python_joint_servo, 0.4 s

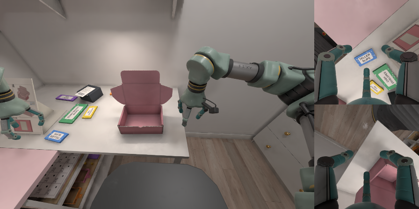R joints 101 32 -85 113 -118 118 128, 434 -119 160, 0 -1 -100, -6 100 -1, 72, tips 0 -45 147, 38 23 147, -38 22 147. L joints 111 82 -103 89 -146 138 33, 362 602 129, -16 14 -98, 19 98 10, 80, tips 0 49 147, 41 -24 147, -41 -24 147. Torso joints 256. Base. Camera 109 6 519, 75 3 -67, 5 -100 0
right.servo_j([1.757, 0.566, -1.491, 1.965, -2.060, 2.068, 2.226])
right.gripper.move(0.072)
right.move_thumb(0.000, -0.045, 0.147)
right.move_index(0.038, 0.023, 0.147)
right.move_middle(-0.038, 0.022, 0.147)
left.servo_j([1.938, 1.425, -1.800, 1.555, -2.553, 2.401, 0.580])
left.gripper.move(0.080)
left.move_thumb(0.000, 0.049, 0.147)
left.move_index(0.041, -0.024, 0.147)
left.move_middle(-0.041, -0.024, 0.147)
torso.move(0.256)
base.move(0.000, 0.000, 0.000)

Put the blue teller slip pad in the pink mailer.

right.servo_j([1.757, 0.565, -1.492, 1.964, -2.060, 2.068, 2.226])
right.gripper.move(0.073)
right.move_thumb(0.000, -0.044, 0.147)
left.servo_j([1.728, 1.437, -1.695, 1.543, -2.243, 2.005, 0.827])
left.gripper.move(0.083)
left.move_thumb(0.000, 0.049, 0.146)
left.move_index(0.043, -0.025, 0.147)
left.move_middle(-0.043, -0.025, 0.147)
